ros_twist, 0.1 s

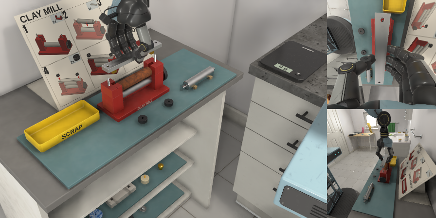R 701 3 181, 0 0 -100, 99 -16 0, 24, tips 0 -27 175, 30 20 178, 0 20 178, -30 20 178. Camera 101 723 736, 44 -64 -63, -82 -57 1

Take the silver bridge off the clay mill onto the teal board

twist: {linear: {x: -0.008, y: 0.091, z: -0.002}, angular: {x: 0.00, y: 0.00, z: 0.00}}
gripper: {position: 0.009}
thumb: {thumb_x: 0.000, thumb_y: 0.000, thumb_z: 0.000}
index: {index_x: 0.000, index_y: 0.000, index_z: 0.000}
middle: {middle_x: 0.000, middle_y: 0.000, middle_z: 0.000}
ring: {ring_x: 0.000, ring_y: 0.000, ring_z: 0.000}
